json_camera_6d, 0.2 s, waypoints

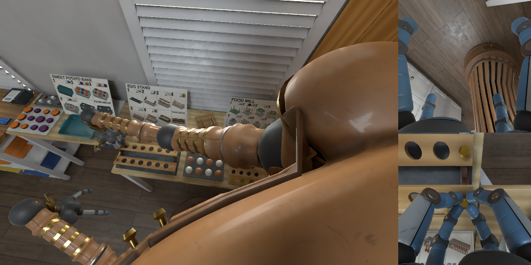R -506 68 963, 0 50 86, -61 -69 40, 15, tips 0 -17 178, 18 0 178, 1 17 179, -17 0 179. L -570 405 757, 0 50 86, -7 -86 50, 195, tips 0 110 179, 110 0 179, 0 -110 179, -110 0 179. Base. Camera 990, 0 -50 -86
{"right": {"position": [-0.506, 0.068, 0.963], "rotation": [-0.794, 0.525, -0.306, -0.607, -0.687, 0.399], "gripper": 0.015, "thumb": [0.000, -0.017, 0.178], "index": [0.018, 0.000, 0.178], "middle": [0.001, 0.017, 0.179], "ring": [-0.017, 0.000, 0.179]}, "left": {"position": [-0.570, 0.405, 0.757], "rotation": [-0.998, 0.059, -0.033, -0.067, -0.863, 0.501], "gripper": 0.195, "thumb": [0.000, 0.110, 0.179], "index": [0.110, 0.000, 0.179], "middle": [0.000, -0.110, 0.179], "ring": [-0.110, 0.000, 0.179]}, "base": [0.000, 0.000, 0.000]}

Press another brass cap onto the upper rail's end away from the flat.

{"right": {"position": [-0.506, 0.068, 0.962], "rotation": [-0.794, 0.525, -0.306, -0.608, -0.687, 0.398], "gripper": 0.020, "thumb": [0.000, -0.019, 0.177], "index": [0.020, 0.000, 0.178], "middle": [0.001, 0.021, 0.178], "ring": [-0.020, 0.000, 0.178]}, "left": {"position": [-0.570, 0.405, 0.757], "rotation": [-0.998, 0.058, -0.034, -0.067, -0.862, 0.502], "gripper": 0.195, "thumb": [0.000, 0.110, 0.179], "index": [0.110, 0.000, 0.179], "middle": [0.000, -0.110, 0.179], "ring": [-0.110, 0.000, 0.179]}, "base": [0.000, 0.000, 0.000]}
